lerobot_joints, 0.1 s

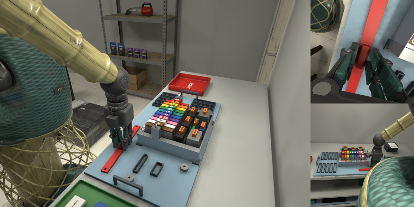R joints 143 28 30 131 -64 -44 163, 541 -143 919, 0 1 -100, 99 -11 0, 26. Torso joints 581. Base. Camera 784 -605 1372, -22 83 -51, 97 25 -1
{"j1.pos": 142.9, "j2.pos": 28.2, "j3.pos": 30.3, "j4.pos": 131.5, "j5.pos": -63.5, "j6.pos": -44.3, "j7.pos": 163.0, "grip.pos": 23, "t1.pos": 580.8, "forward.pos": 0.0, "left.pos": 0.0, "turn_left.pos": 0.0}

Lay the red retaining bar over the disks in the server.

{"j1.pos": 142.9, "j2.pos": 28.2, "j3.pos": 30.3, "j4.pos": 131.5, "j5.pos": -63.5, "j6.pos": -44.3, "j7.pos": 163.0, "grip.pos": 0, "t1.pos": 580.9, "forward.pos": 0.0, "left.pos": 0.0, "turn_left.pos": 0.0}
